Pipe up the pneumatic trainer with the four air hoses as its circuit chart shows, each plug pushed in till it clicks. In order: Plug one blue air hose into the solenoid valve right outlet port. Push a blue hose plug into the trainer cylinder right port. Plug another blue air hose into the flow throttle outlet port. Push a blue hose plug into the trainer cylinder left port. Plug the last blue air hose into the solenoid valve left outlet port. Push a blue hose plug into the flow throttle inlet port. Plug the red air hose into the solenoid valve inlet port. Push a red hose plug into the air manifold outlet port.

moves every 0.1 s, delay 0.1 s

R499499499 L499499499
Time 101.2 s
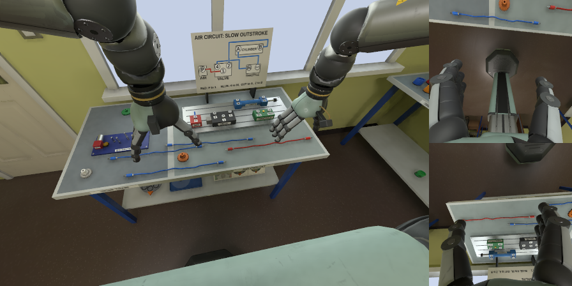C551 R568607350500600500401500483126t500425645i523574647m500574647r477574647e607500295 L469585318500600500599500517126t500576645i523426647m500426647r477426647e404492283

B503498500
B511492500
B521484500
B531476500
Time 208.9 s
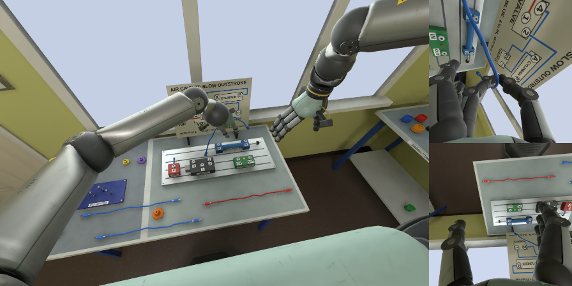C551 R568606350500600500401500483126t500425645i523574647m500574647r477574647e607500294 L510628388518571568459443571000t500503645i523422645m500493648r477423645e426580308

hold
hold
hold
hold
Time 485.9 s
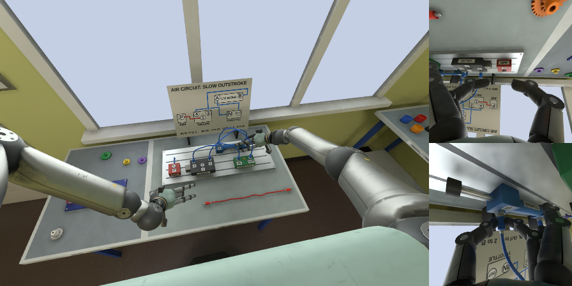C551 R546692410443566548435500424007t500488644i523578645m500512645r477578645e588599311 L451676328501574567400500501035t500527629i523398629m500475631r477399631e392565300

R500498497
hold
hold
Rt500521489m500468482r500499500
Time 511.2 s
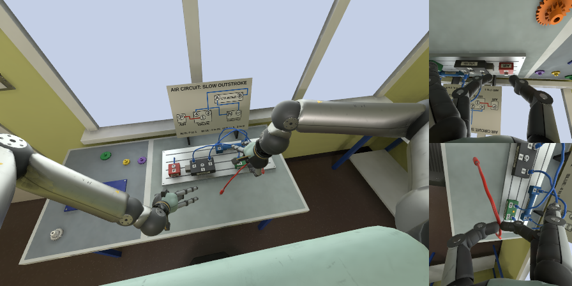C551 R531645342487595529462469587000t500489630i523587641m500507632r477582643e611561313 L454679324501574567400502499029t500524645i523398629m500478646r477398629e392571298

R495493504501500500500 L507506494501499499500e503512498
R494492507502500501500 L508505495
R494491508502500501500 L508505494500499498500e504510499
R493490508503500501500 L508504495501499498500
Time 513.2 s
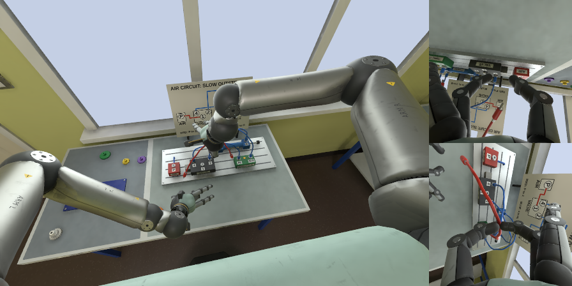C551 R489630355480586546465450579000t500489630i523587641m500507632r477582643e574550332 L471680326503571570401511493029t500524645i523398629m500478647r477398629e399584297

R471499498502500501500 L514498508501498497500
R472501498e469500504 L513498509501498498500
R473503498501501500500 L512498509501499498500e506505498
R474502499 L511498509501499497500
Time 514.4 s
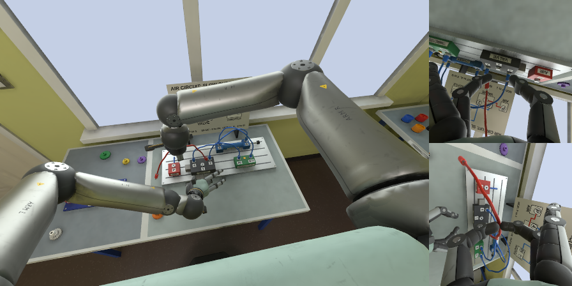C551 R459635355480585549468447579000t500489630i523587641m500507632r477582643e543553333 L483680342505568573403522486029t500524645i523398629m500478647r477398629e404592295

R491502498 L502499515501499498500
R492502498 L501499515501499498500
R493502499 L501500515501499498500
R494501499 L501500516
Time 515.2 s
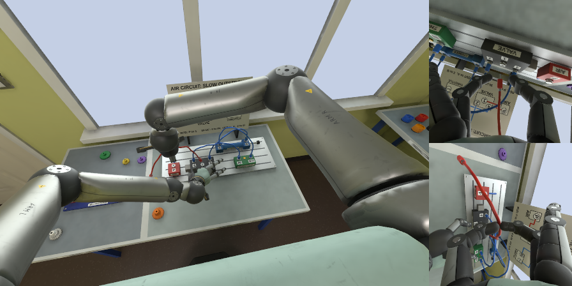C551 R453637355480585549468447578000t500489630i523587641m500507632r477582643e537555332 L484680354505567574405526484029t500524645i523398629m500478647r477398629e406594294

R500499499500501500500 L500499502
hold
hold
hold
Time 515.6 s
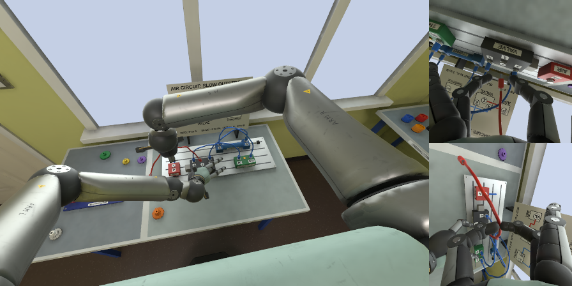C551 R453637355481585549469447579000t500489630i523587641m500507632r477582643e536555332 L484680355505567574405526484029t500524645i523398629m500478647r477398629e406594295

hold
hold
R502499498 L502499499
hold
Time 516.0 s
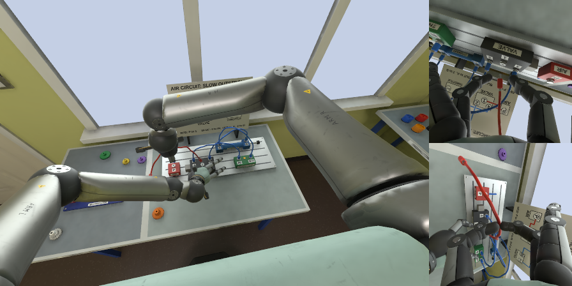C551 R453637355481585549469447579000t500489630i523587641m500507632r477582643e536555332 L484680355505567574405526484029t500524645i523398629m500478647r477398629e406594295

hold
hold
R501499499
hold
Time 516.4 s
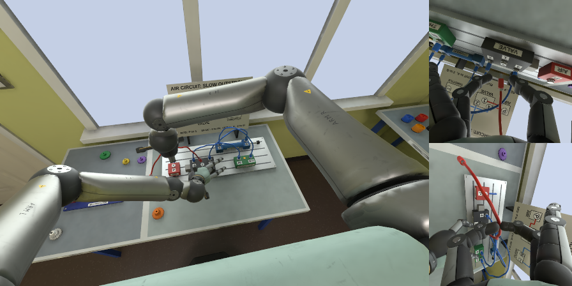C551 R453637355481585549469447579000t500489630i523587641m500507632r477582643e536555332 L484680355505567574405526484029t500524645i523398629m500478647r477398629e406594295

hold
hold
hold
hold
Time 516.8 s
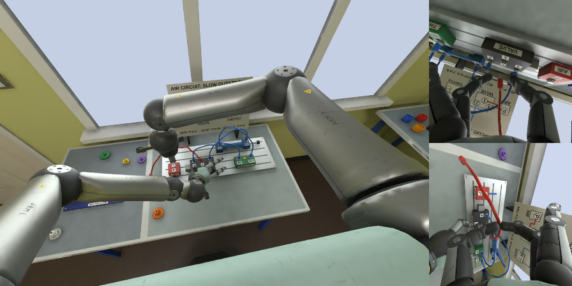C551 R453637355481585549469447579000t500489630i523587641m500507632r477582643e536555332 L484680355505567574405526484029t500524645i523398629m500478647r477398629e406594295

hold
hold
hold
hold
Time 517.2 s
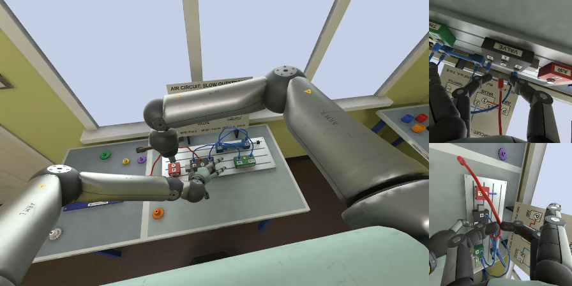C551 R453637355481585549469447579000t500489630i523587641m500507632r477582643e536555332 L484680355505567574405526484029t500524645i523398629m500478647r477398629e406594295

hold
hold
hold
hold
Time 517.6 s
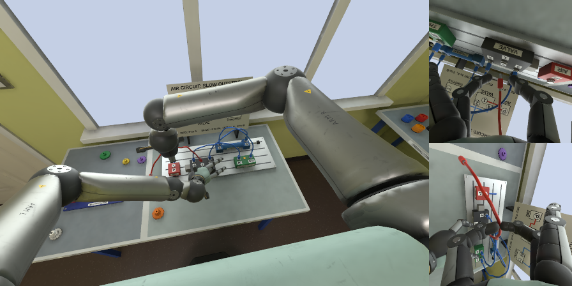C551 R453637355481585549469447579000t500489630i523587641m500507632r477582643e536555332 L484680355505567574405526484029t500524645i523398629m500478647r477398629e406594295

hold
hold
hold
hold
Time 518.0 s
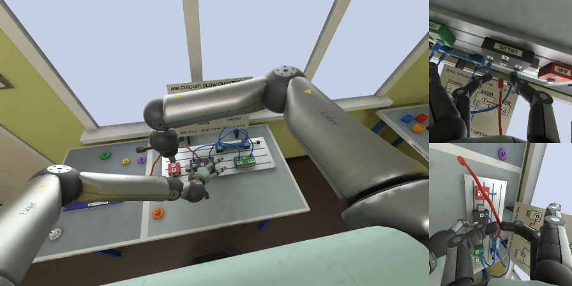C551 R453637355481585549469447579000t500489630i523587641m500507632r477582643e536555332 L484680355505567574405526484029t500524645i523398629m500478647r477398629e406594295

hold
hold
hold
hold
L500499502
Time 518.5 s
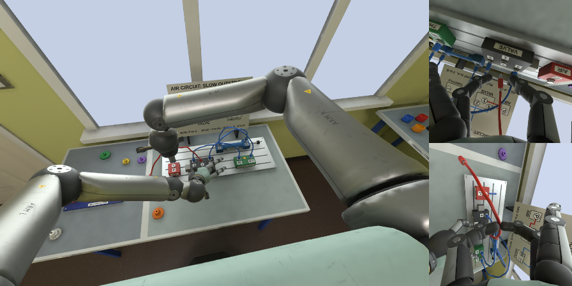C551 R453637355481585549469447579000t500489630i523587641m500507632r477582643e536555332 L484680355505567574405526484029t500524645i523398629m500478647r477398629e406594295

L499499504500500499500
L497498507
L496497509500500498500
L496497510
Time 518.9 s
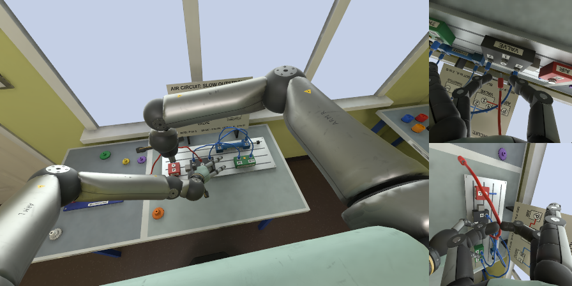C551 R453637355481585549469447579000t500489630i523587641m500507632r477582643e536555332 L483679357506567574405527484029t500524645i523398629m500478647r477398629e405594294

L497498510499500499500
L499498510499500499500
L499498510
R501499499 L498498510
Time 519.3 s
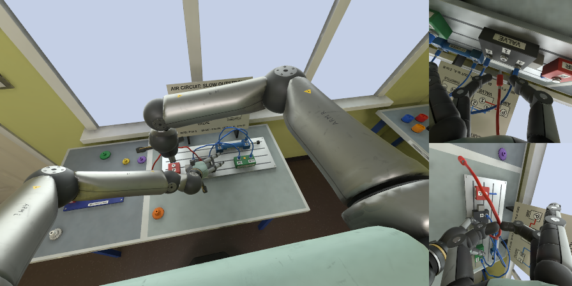C551 R453637355481585549469447579000t500489630i523587641m500507632r477582643e537555332 L482679362508567574406529484029t500524645i523398629m500478647r477398629e404594294

L499498510
L499498508
L499499505
L500499502
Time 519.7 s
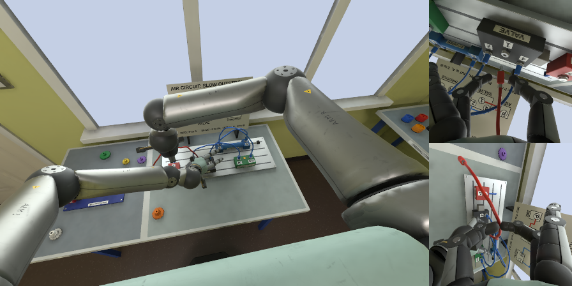C551 R453637355481585549469447579000t500489630i523587641m500507632r477582643e536555332 L481678366508567573406529484029t500524645i523398629m500478647r477398629e405594294

hold
hold
Lt500499500m500502500
L502500500t500495500m500505500
hold
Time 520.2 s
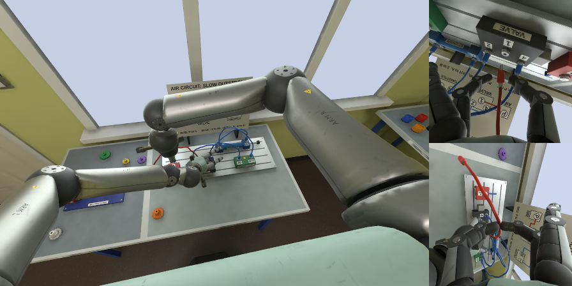C551 R453637355481585549469447579000t500489630i523587641m500507632r477582643e536555332 L481679367508567574406529484028t500524645i523398629m500478647r477398629e405594294

Lt500495500m500505500
L500499499t500495500m500505500
Lt500496500m500505500
Lt500496500m500505500
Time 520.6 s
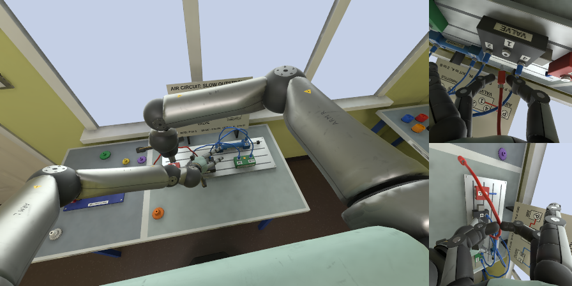C551 R453637355481585549469447579000t500489630i523587641m500507632r477582643e536555332 L482679367508567574406529484016t500518645i523398629m500485647r477398629e405594294

Lt500496500m500505500
Lt500496500m500505500
Lt500491496i500502502m500516493r500501501
Lt500480490i500504504m500531482r500504503
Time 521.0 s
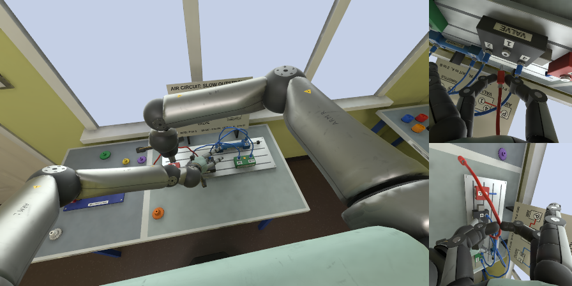C551 R453637355481585549469447579000t500489630i523587641m500507632r477582643e536555332 L482679367508567574406529484010t500516645i523398629m500488647r477398629e405594294

Lt500472484i500506505m500540471r500507506
Li500506505r500506505
Lt500473485i500506505m500540472r500506505
Li500506505r500506505
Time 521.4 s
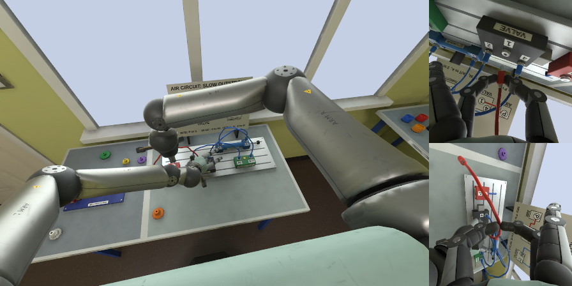C551 R453637355481585549469447579000t500489630i523587641m500507632r477582643e536555332 L482679367508567574406529484007t500514644i523404634m500489646r477404635e405594294

Li500507505r500506504e499506495
Le497514489
Lm500540471r500504502e497519485
Li500504502r500505503e498519484
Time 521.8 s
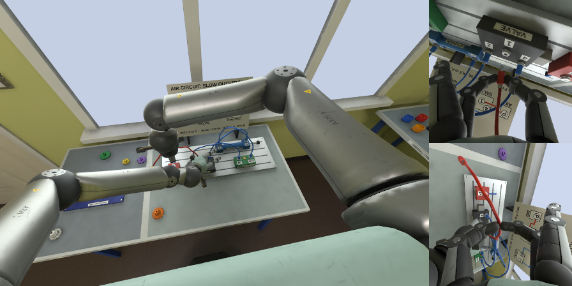C551 R453637355481585549469447579000t500489630i523587641m500507632r477582643e536555332 L482679367508567573406529483007t500514644i523411640m500489646r477411640e404599290

R502499499 L501499500i500504502r500506503
R503500500 L502499501499501502500i500504502r500506503e503506496
R504500502 L504499502498501504500i500505502
R505500503 L504501501498500505500i500505502r500504502
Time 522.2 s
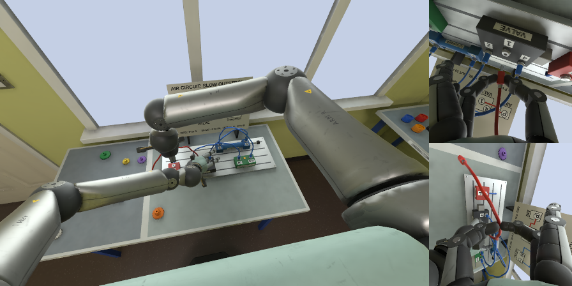C551 R454637355481585549469447579000t500489630i523587641m500507632r477582643e537555332 L482679368507568573405527484007t500514644i523415642m500489646r477417643e405603288

R506500503 L504501502498500505500i500505502r500504502
R506500502 L504501502497500505500
R505500502 L503501501497500506500
R505501502 L502502500497500506500
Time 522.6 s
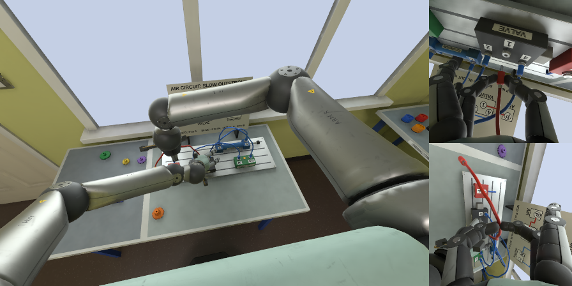C551 R456638357481585549469447579000t500489630i523587641m500507632r477582643e540556332 L483680369502571570403519483007t500514644i523421644m500489646r477421645e409604289

R505501503 L502503500497500505500e512509498
R505500503 L502504500497500505500
R505500502 L501504500497501506500e512509497
R505500502 L501504500497501506500
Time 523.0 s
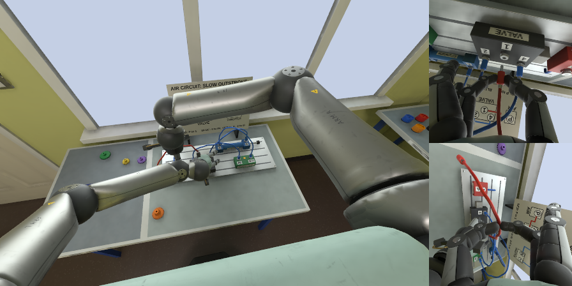C551 R458638358481585549469447579000t500489630i523587641m500507632r477582643e542556333 L484681369496574567402510483007t500514644i523421644m500489646r477422645e413607288

R505500502 L500505498497500505500e511508497
R503499502 L501503499498500503500
L500502499499500502500
hold
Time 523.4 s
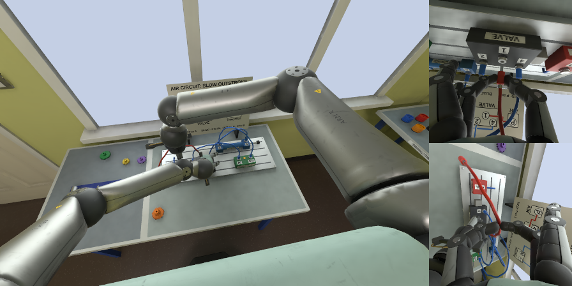C551 R459639360481585549469447579000t500489630i523587641m500507632r477582643e543556333 L483684369492577564401503483007t500514644i523421644m500489646r477422645e416609287

hold
hold
hold
hold
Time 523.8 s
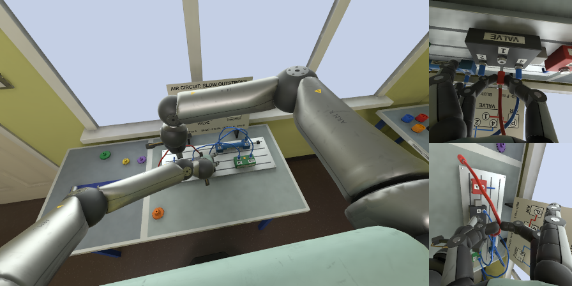C551 R459639360481585549469447579000t500489630i523587641m500507632r477582643e543556333 L483683369491576564401503483007t500514644i523421644m500489646r477422645e417609287

hold
hold
hold
hold
